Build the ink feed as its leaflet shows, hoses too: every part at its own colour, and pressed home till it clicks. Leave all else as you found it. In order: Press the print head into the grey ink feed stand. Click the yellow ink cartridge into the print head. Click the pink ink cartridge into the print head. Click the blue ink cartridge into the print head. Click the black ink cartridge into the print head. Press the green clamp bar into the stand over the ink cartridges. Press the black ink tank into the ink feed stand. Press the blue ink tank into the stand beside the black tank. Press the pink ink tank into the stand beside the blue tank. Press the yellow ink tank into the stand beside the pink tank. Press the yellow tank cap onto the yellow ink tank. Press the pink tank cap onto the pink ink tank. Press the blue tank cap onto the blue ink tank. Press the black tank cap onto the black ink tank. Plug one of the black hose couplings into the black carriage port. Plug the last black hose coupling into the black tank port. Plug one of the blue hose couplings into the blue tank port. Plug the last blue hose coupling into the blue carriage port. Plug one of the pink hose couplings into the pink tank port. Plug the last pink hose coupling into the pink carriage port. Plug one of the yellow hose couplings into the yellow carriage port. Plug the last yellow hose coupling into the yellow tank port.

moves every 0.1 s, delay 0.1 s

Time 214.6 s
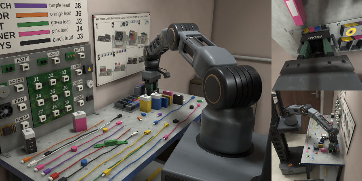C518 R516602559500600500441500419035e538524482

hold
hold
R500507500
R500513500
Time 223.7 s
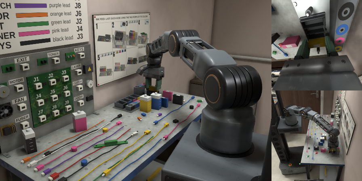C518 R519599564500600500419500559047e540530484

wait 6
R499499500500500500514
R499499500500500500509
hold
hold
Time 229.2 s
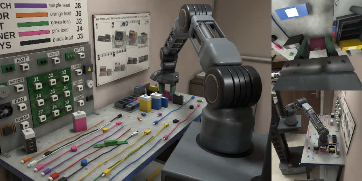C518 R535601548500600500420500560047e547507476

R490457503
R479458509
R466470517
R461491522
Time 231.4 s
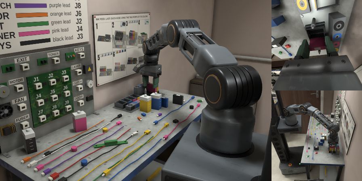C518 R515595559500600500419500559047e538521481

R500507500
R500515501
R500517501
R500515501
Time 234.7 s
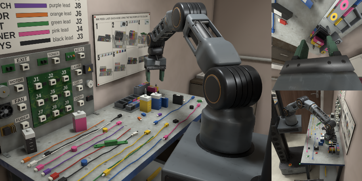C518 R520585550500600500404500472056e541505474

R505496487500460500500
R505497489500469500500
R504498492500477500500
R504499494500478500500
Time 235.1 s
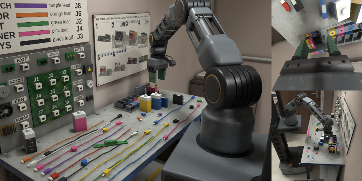C518 R522583545500600500433500425056e543500470

R504498493500474499500
R506498490500467499500
R506497487500460500500
R507497486499457500500
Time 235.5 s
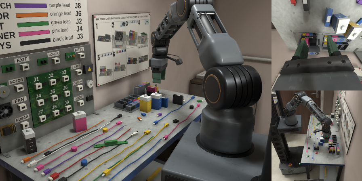C518 R524583542500600500467500406056e544497467

R507497487500456500500
R507499486500456500500
R508500486500457500500
R507502486500458500500
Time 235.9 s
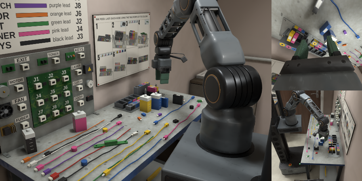C518 R527582536500600500530500405056e545492463

R506506487500461500500
R505512491500473500500
R504517495500484500500
R501514499
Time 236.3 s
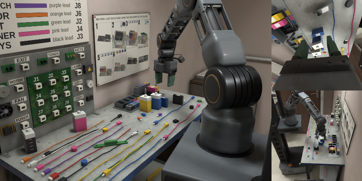C518 R530584531500600500574500433056e547489461

R499507500500498499500
hold
R500500500500500500500
hold
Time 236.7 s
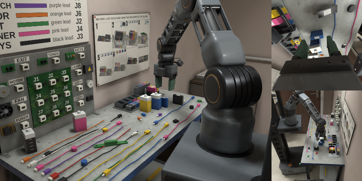C518 R530588530500600500578500438056e546491462

hold
R501515501
R501529502
R500534502500499500500
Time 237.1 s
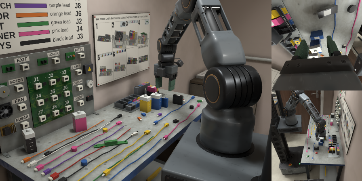C518 R530590530500600500578500438056e546492463

R499528501500499500500
R499516499
hold
R500500500
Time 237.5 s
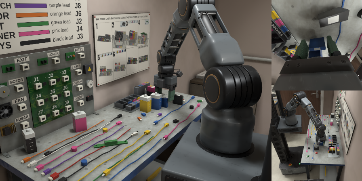C518 R530602531500600500579500439056e545497468

R500500500
R500500500500500500460
R500500500500500500460
R500500500500500500460
hold
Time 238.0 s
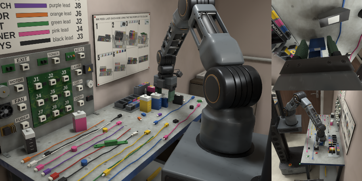C518 R530602531500600500579500439054e545497468

R500500500500500500460
R500500500500500500490
R500497500500500500490
R500485499500502500490
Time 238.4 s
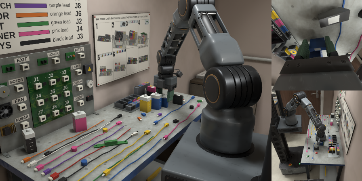C518 R530602531500600500579500439047e545497468

R499471500500506500500
R497462503500517500500
R495463507500530500500
R493471510500539500500
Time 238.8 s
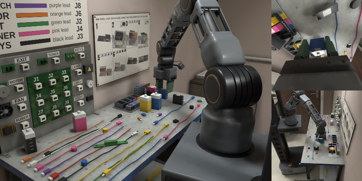C518 R529590532500600500567500426047e546493464

R492480512500542500500
R492488512499543500500
R492493512500543500500
R491495512500543500500
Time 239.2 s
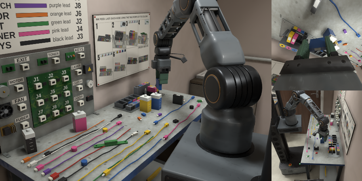C518 R526582537500600499511499401047e545492464

R491496512500544500500
R492499511500540500500
R493500509500534500500
R494501507500526500500
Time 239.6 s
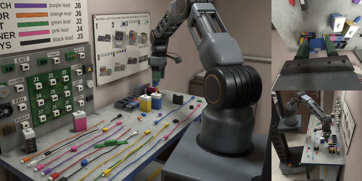C518 R522581541500600499453500412047e543496467

R495500506500521500500
R495500507501524500500
R494500509501532500500
R493501511500538500500
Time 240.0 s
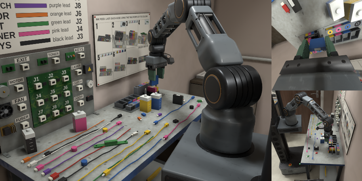C518 R520581544500600500424500435047e542498469

R492502512500541501500
R492502512500543501500
R492502513500544500500
R492504513500544500500
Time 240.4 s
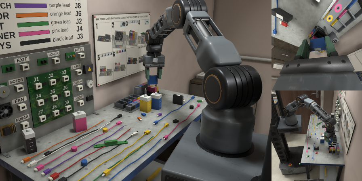C518 R517581549500600500401500490047e540504472

R492506513500543500500
R492508511500539500500
R492512509500534500500
R494518505501521500500
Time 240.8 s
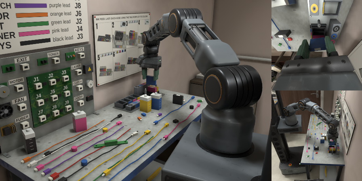C518 R514584555500600499412500548047e538511476

R497522502501508500500
R500516499
R500508500
hold
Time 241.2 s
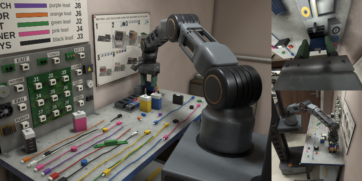C518 R512592555500600500419500559047e537516478

hold
hold
hold
R501501499
R501503498
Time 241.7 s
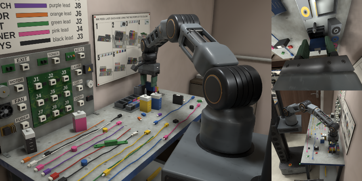C518 R512592555500600500419500559047e537516479

R501506499
R500507500
R500506500
hold
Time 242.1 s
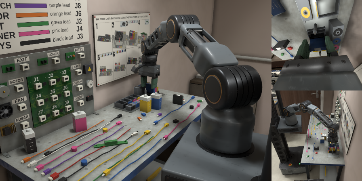C518 R513594555500600500419500559047e537516479

hold
hold
R500507500
R500514500
R501517500
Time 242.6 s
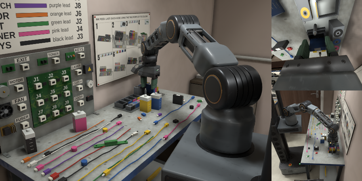C518 R513596555500600500419499559047e537517479

R501516500
R501513500
R501508500
R502503500
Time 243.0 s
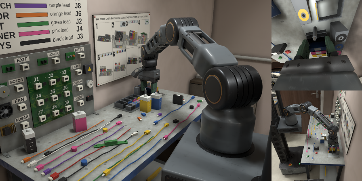C518 R512600555500600501419499558047e537519480

R502500500
hold
hold
R502500500500501499514
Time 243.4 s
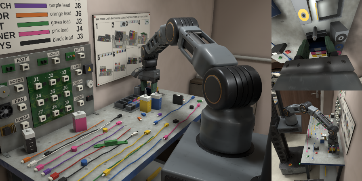C518 R513600555499600500419499558047e537519480

R502500500500501499509
hold
hold
hold
hold
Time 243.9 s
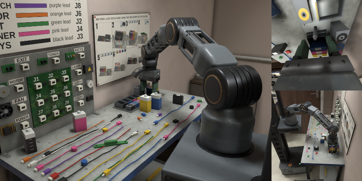C518 R513600555500600500419500559056e537519480

hold
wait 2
R500487499
R503474498
R514467491500499500500
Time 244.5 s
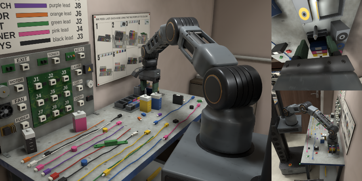C518 R513598555500600500419500559056e537518479

R527470483499498500500
R536476478499498500500
R538484478500498500500
R533490479500498500500
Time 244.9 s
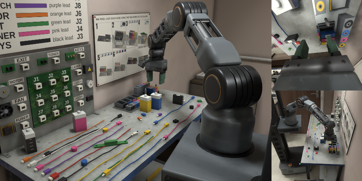C518 R523586549500600500418500557056e543504473

R529493480500498500500
R534496477499497500500
R539501474499497500500
R531510479
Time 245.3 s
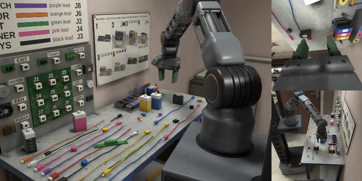C518 R537582540500600500416500554056e549493466

R517518487500499499500
R506515496
R502508499
R500502500
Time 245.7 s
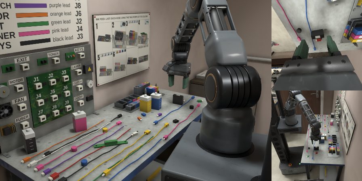C518 R546588534500600500415500553056e553491463

hold
hold
hold
R499515499
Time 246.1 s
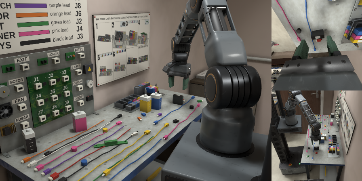C518 R546588534500600500415500553056e553491464

R498529499
R499533500500501500500
R500527501
R501516500
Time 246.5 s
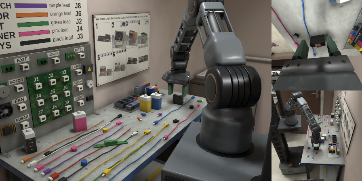C518 R545599533500600500415500553056e552495467

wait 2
R500500500
R500500500500500500460
R500500500500500500460
R500500500500500500460
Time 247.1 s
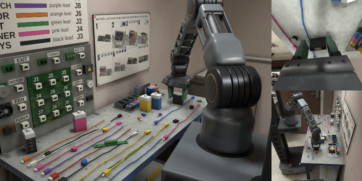C518 R545602533500600500416500554056e552497469

hold
hold
R500500500500500500460
R499498501500500500490
